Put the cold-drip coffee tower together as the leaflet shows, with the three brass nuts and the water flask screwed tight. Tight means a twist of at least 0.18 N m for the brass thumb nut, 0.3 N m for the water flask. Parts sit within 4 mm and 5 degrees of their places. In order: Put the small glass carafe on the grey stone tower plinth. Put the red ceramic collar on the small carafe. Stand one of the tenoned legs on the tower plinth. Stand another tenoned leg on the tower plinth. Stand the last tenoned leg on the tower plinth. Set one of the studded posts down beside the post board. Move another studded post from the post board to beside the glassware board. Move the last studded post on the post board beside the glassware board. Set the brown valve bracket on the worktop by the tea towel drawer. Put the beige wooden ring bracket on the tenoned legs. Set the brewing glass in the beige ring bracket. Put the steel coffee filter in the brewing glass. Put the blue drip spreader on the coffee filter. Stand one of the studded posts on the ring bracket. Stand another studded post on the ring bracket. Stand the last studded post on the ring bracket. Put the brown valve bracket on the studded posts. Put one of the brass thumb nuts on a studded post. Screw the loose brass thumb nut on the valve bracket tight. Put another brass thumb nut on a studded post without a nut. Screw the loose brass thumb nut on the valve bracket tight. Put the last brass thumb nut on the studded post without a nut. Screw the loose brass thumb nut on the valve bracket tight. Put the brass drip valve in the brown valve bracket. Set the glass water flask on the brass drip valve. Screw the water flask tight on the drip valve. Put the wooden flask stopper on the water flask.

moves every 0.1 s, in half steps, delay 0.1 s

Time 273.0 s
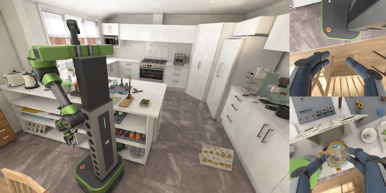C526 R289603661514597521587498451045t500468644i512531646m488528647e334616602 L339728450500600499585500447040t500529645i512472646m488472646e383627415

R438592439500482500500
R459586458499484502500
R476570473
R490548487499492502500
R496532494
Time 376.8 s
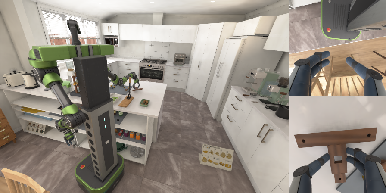C526 R476679694499600499411499454038t500473644i512527646m488527646e421625610 L340728450500600499585500447040t500529645i512472646m488472646e384627416

R470456516495546517500
R460460521497548518500
R452462524497548518500
R446464528497550518500
R442466533497550518500
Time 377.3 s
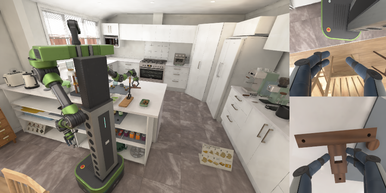C526 R469672698486599500402487483038t500473644i512527646m488527646e422616617 L340728450500600499585500447040t500529645i512472646m488472646e384627416

R437470535500550517500
R431474539500550517500
R428474540502550516500
R426474542502550516500
R422474540502550516500
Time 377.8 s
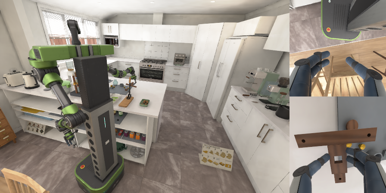C526 R457667706476597506404475516037t500473644i512527646m488527646e420606625 L340728450500600499585500447040t500529645i512472646m488472646e384627416

R420474539502550516500
R415474540503550514500
R412476538506550513500
R408478541506550513500
R407480541506550513500t500529489i500474491m500475491
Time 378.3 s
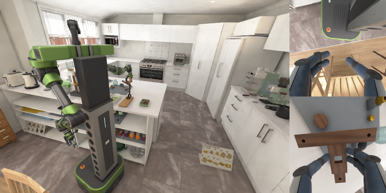C526 R441662715471594518418466546037t500473644i512527646m488527646e416597631 L340728450500600499585500447040t500529645i512472646m488472646e384627416

R406476542506550511500
R405474540505550510500
R403472539505550509500
R404470537505552509500
R400468536505552509500
